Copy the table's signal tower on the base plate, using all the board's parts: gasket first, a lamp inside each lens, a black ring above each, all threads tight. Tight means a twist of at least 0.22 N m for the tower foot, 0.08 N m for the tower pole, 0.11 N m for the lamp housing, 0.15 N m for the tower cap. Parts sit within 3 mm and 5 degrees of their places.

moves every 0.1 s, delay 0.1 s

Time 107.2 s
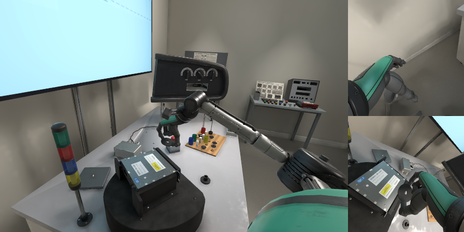C522 R499580382500600500431500573030t515516609i516578610m506544565r490542558l478541553e583560321 L381622254501600499598499478096t515512623i521394624m504394625r487393622l472396602e413593166 E458518

B548525492
B549525491
B549524491
B548524491
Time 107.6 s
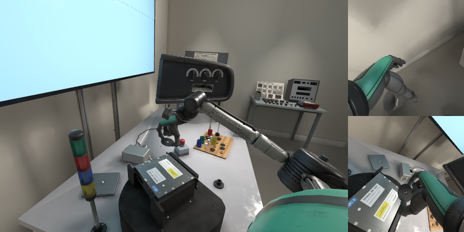C522 R499580382500600500431500573030t515516609i516578610m506544565r490542558l478541553e583560321 L381622254501600499598499478096t515512623i521394624m504394625r487393622l472396602e413593166 E458518

B547524492
B547524491
B546523491
B544522492
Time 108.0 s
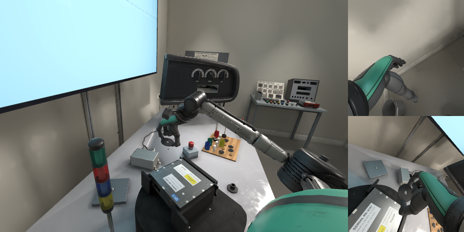C522 R499580382500600500431500573030t515516609i516578610m506544565r490542558l478541553e583560321 L381622254501600499598499478096t515512623i521394624m504394625r487393622l472396602e413593166 E458518

B542522493
B541521493
B539520493
B537518493
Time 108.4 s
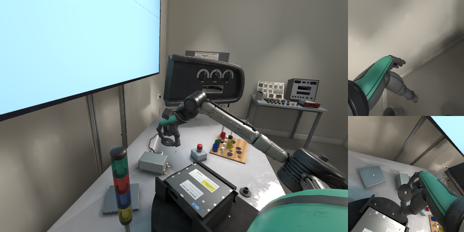C522 R499580382500600500431500573030t515516609i516578610m506544565r490542558l478541553e583560321 L381622254501600499598499478096t515512623i521394624m504394625r487393622l472396602e413593166 E458518

B534517493
B532516494
B529515495
B526513496
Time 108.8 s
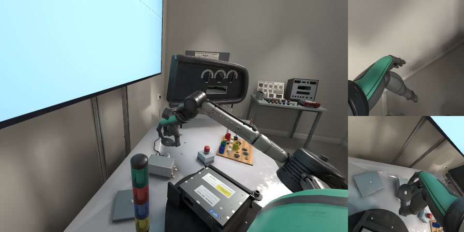C522 R499580382500600500431500573030t515516609i516578610m506544565r490542558l478541553e583560321 L381622254501600499598499478096t515512623i521394624m504394625r487393622l472396602e413593166 E458518

B522512496
B520510496
B517509497
B513507498
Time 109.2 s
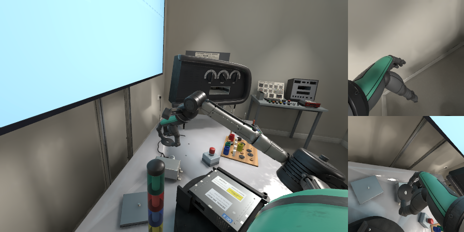C522 R499580382500600500431500573030t515516609i516578610m506544565r490542558l478541553e583560321 L381622254501600499598499478096t515512623i521394624m504394625r487393622l472396602e413593166 E458518

B509505498
B506503498
hold
hold
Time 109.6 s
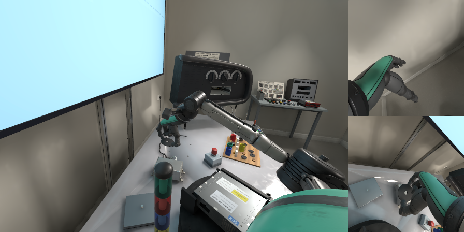C522 R499580382500600500431500573030t515516609i516578610m506544565r490542558l478541553e583560321 L381622254501600499598499478096t515512623i521394624m504394625r487393622l472396602e413593166 E458518

hold
E500507
E500528
E500556
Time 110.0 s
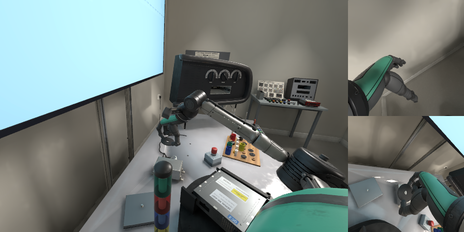C523 R499579382500600500431500573030t515516609i516578610m506544565r490542558l478541553e583559321 L381621254501600499598499478096t515512623i521394624m504394625r487393622l472396602e413592166 E458520

E500576
E500574
E500551
hold
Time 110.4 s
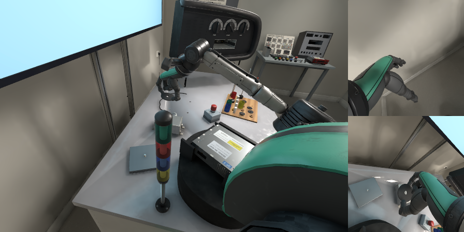C539 R499572384500600500431500573030t515516609i516578610m506544565r490542558l478541553e582552323 L380615257501600499597499478096t515512623i521394624m504394625r487393622l472396602e412585168 E458536

hold
hold
hold
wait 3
Re505487500
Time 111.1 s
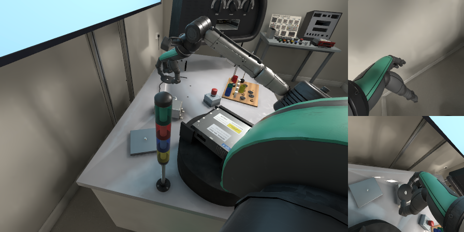C541 R499572385500600500431500573030t515516609i516578610m506544565r490542558l478541553e582552323 L380614257501600499597499478096t515512623i521394624m504394625r487393622l472396602e412585169 E458538

Re508477500
Re509475499
Re505480500
Re505483499
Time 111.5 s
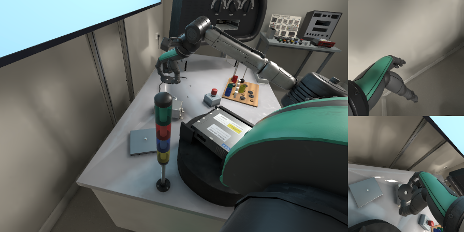C541 R499572385500600500431500573030t515516609i516578610m506544565r490542558l478541553e585543323 L380614257501600499597499478096t515512623i521394624m504394625r487393622l472396602e412585169 E458538

Re504486499
R500499500e502488500
Re502490500
hold
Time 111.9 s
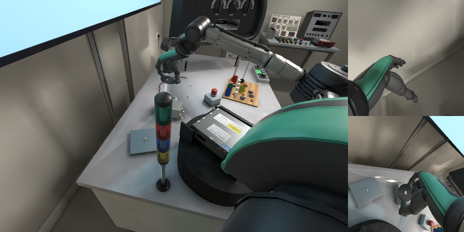C541 R499572385500600500431500573030t515516609i516578610m506544565r490542558l478541553e586538323 L381614257501600499597499478096t515512623i521394624m504394625r487393622l472396602e412585169 E458538

Re501494500
hold
Re502492500
hold
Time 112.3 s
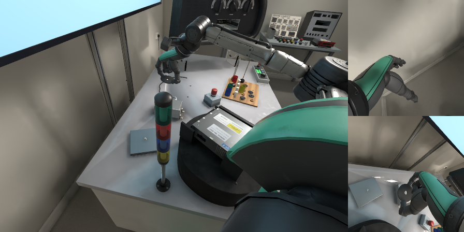C541 R499572385500600500432500573030t515516609i516578610m506544565r490542558l478541553e587536323 L380614257501600499597499478096t515512623i521394624m504394625r487393622l472396602e413585169 E458538

Re501492500 Le499499500
hold
hold
Re500495500 Le500501500
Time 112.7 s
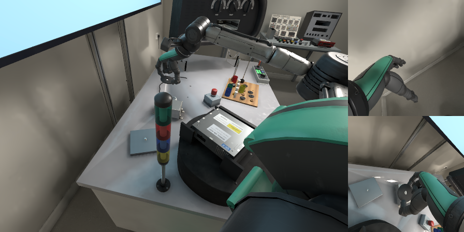C541 R499572385500600500432500573030t515516609i516578610m506544565r490542558l478541553e587534323 L380614257501600499597499478096t515512623i521394624m504394625r487393622l472396602e412585169 E458538

R500499500
hold
hold
hold
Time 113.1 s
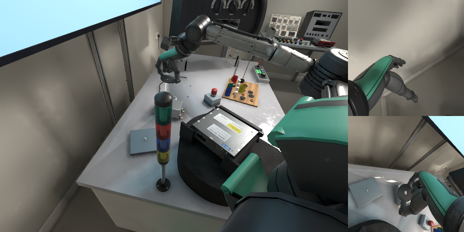C541 R499571385500600500432500573030t515516609i516578610m506544565r490542558l478541553e587533323 L380614257501600499597499478096t515512623i521394624m504394625r487393622l472396602e412585169 E458538

hold
R491511494
R482523487500502500500
R474538481500503500500
R471548479501504500500t501502500i501497499
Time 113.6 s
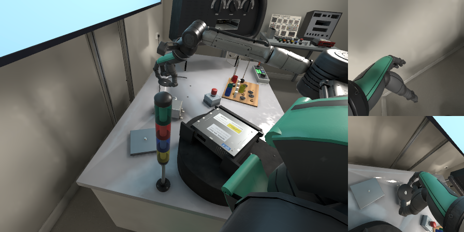C541 R495576382500600500432500573030t515516609i516578610m506544565r490542558l478541553e586533324 L380614257501600499597499478096t515512623i521394624m504394625r487393622l472396602e412585169 E458538

R472557480500504500500
R476559483500504500500
R483562487500504500500
R488564490501505500500t500503499i500498499e479514510
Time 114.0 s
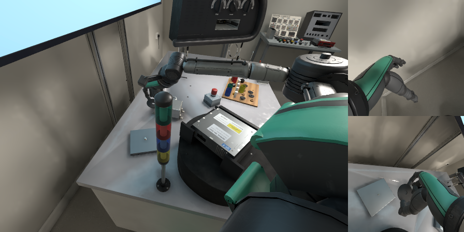C541 R483600374501600500437501578030t516515609i516577609m506544565r490542558l478541553e578538329 L380614257501600499597499478096t515512623i521394624m504394625r487393622l472396602e412585169 E458538

R492564494501505500500e479514509
R495561496501505501500e480516507
R499550498500504501500
R501535499500503500500
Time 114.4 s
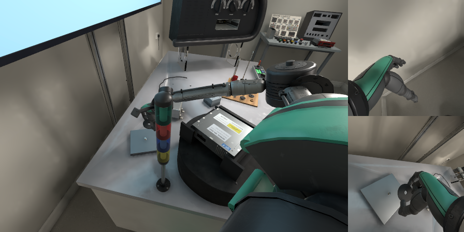C541 R480626371500600500442500582030t516516609i516577609m506544565r490542558l478541553e570545332 L380614257501600499597499478096t515512623i521394624m504394625r487393622l472396602e412585168 E458538

R501518500501502500500
hold
hold
hold
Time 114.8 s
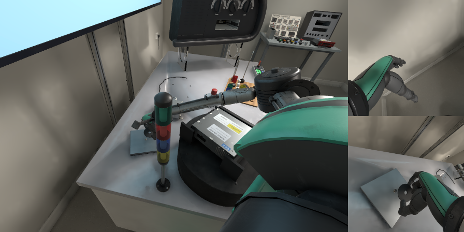C541 R480633372500600500444500583030t516516609i516577609m506544565r490542558l478541553e568547332 L380614257501600499597499478096t515512623i521394624m504394625r487393622l472396602e412585169 E458538

R500499501
hold
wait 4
R499500500
hold
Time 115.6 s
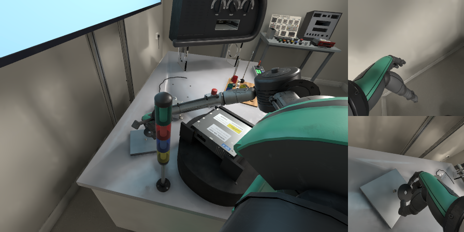C541 R480633372500600501444500583030t516516609i516577609m506544565r490542558l478541553e568547332 L380614257501600499597499478096t515512623i521394624m504394625r487393622l472396602e412585169 E458538

hold
hold
R494504495499500498500
R489509491499500497500
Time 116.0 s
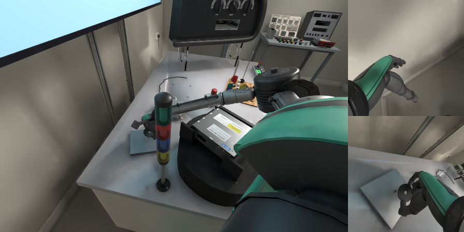C541 R479634371501600500444500583030t516516609i516577609m506544565r490542558l478541553e567547332 L380614257501600499597499478096t515512623i521394624m504394625r487393622l472396602e412585169 E458538

R486512490499500495500
R489513492499501494500
R494510496
R498508500
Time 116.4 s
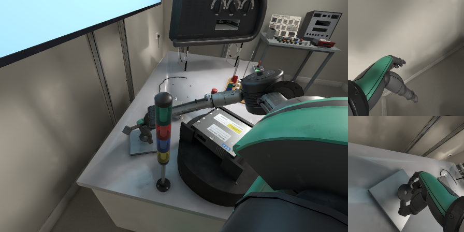C541 R475638368507600499445505583030t516516609i516577609m506544565r490542558l478541553e560550334 L380614257501600499597499478096t515512623i521394624m504394625r487393622l472396602e413585168 E458538

R501506503
R500506502
R500506501
R500506500
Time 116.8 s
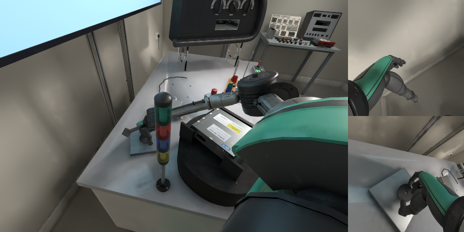C541 R475641369507600499445505583030t516515609i516577609m506544565r490542558l478541553e559551334 L380614257501600499597499478096t515512623i521394624m504394625r487393622l472396602e412585169 E458538

R500505500t499504499
hold
Rt500506497i501497499
Rt501505498
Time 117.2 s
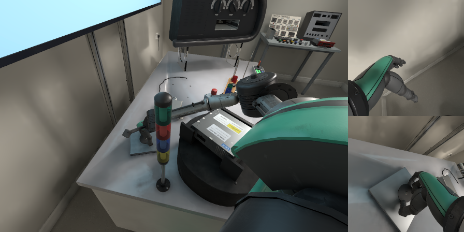C541 R475642369507600499445505583030t516515609i516576608m506544565r490542558l478541553e558551334 L380614257501600499597499478096t515512623i521394624m504394625r487393622l472396602e412585169 E458538

hold
hold
R500499500t500503499i500498500
R500498500t500501500i500499500
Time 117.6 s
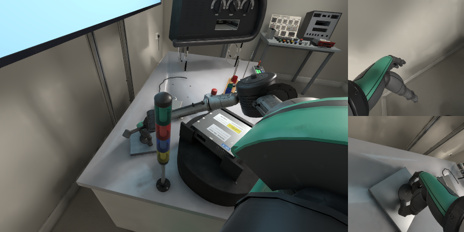C541 R475642369507600499445505583029t516516608i517576607m506544565r490542558l478541553e559551334 L380614257501600499597499478096t515512623i521394624m504394625r487393622l472396602e412585169 E458538

R500496500t500499501i500501500
R500495501t500498502i500502500
R500494500t499497504i499503501
R500493500t499495507i499506507m500500502r500500501l500500501
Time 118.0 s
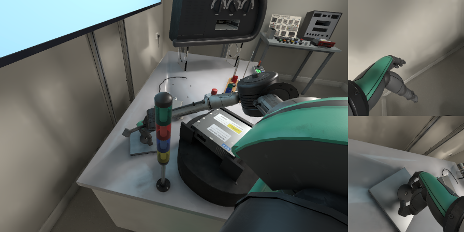C541 R475640369507600499445505583032t516514610i516577607m506544565r490542558l478541553e559551334 L380614257501600499597499478096t515512623i521394624m504394625r487393622l472396602e412585169 E458538

R503488502t499496507i499507510m500499505r500499504e505491501
R505483504t500498503m500500506r500499504l501497503
R506482504t500499501i500502503m500500506r500500504l501498503
R506485503t500499500m500500504r499500503l500499503
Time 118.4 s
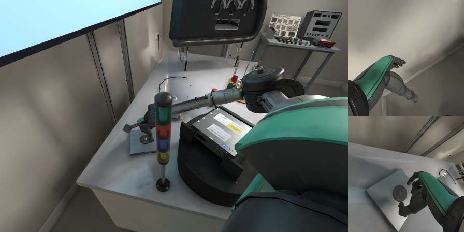C541 R477634370507600499445505583039t515510616i515584617m506544571r490541562l479539556e562547334 L380614257501600499597499478096t515512623i521394624m504394625r487393622l472396602e412585168 E458538

R503491502m500500503r500500502l500500502
Rr500500502l500500502
hold
Rr500500502l500500502
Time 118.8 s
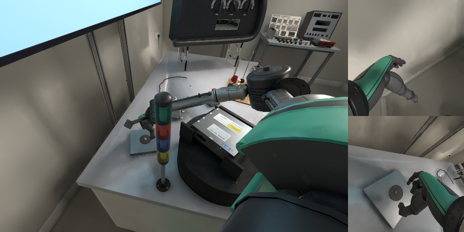C541 R478632371507600499445505583040t515509617i515584617m506544574r490541565l479539558e563546333 L380614257501600499597499478096t515512623i521394624m504394625r487393622l472396602e412585169 E458538

Rr500499501
Rt500498502i500503503m500500505
Rt501492506i503510507m499505523
Rt499485507i504515507m499528544
Rt499484504i507515503m500552542
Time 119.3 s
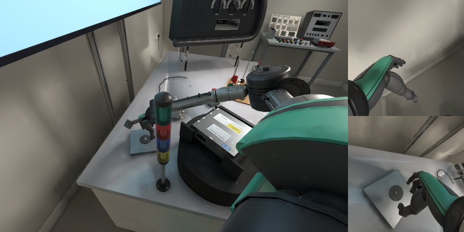C541 R478632371507600499445505583051t516503621i517593623m506545591r490540566l478539559e563546334 L380614257501600499597499478096t515512623i521394624m504394625r487393622l472396602e412585169 E458538

Rt500488501i506507501m501554524
Ri504504500m502532505
Ri502502500m501515500
Rt500499500
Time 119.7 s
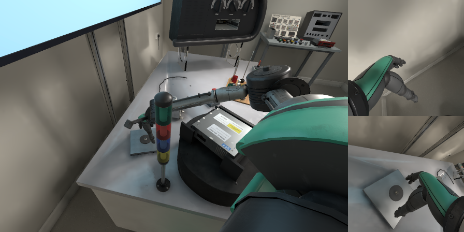C541 R478632371507600499445505583096t516489623i524605625m506602625r490540566l478539559e563546334 L380614257501600499597499478096t515512623i521394624m504394625r487393622l472396602e412585169 E458538

hold
hold
R501488500t500503501i500497501m500498500
R502478501t500508501i500492501m500492500
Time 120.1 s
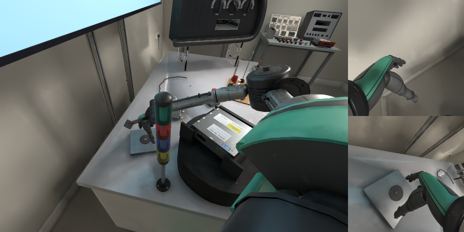C541 R478631370507600499445505583096t515488623i524605625m506606625r490540566l478539559e564546333 L380614257501600499597499478096t515512623i521394624m504394625r487393622l472396602e412585168 E458538

R507475506500502500500t500513501i500489501m500489500
R516479514500505500500t499512500i500488500m500489500
R530480525500512500500t499511500i500489500m500488500
R543480534500519500500t500512500i500489500m500488500
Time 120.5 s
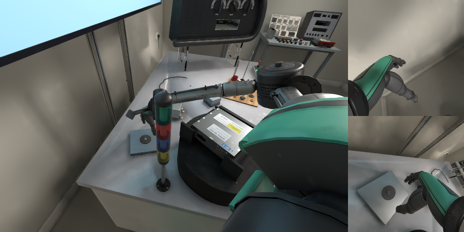C541 R482623374507600499449505586075t515502624i524591626m506593625r490540566l478539559e567543333 L380614257501600499597499478096t515512623i521394624m504394625r487393622l472396602e412585169 E458538

R551479538500524501500t500515500i500489500m500488500
R554480537500524501500t500513500i500489500m500488500
R557480534501525501500t500510500i500489500m500488500
R559481531501525500500t500502500i500498500m500498500
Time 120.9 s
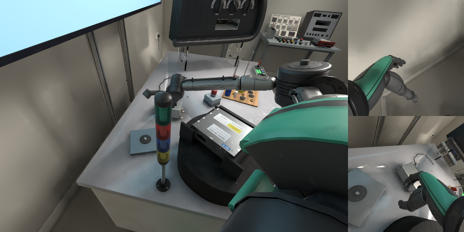C541 R502615389505600496479505598044t515518624i524577626m506577626r490540566l478539559e577540329 L380614257501600499597499478096t515512623i521394624m504394625r487393622l472396602e412585168 E458538

R561482527501525500500t500499500i500498500m500498500
R563484524501525500500i500498500
R565487520501526500500t500504499i499495499m500496499r500500499l501500499
R566489516501526500500t500502500i500498500m500497500r499500500l501500500
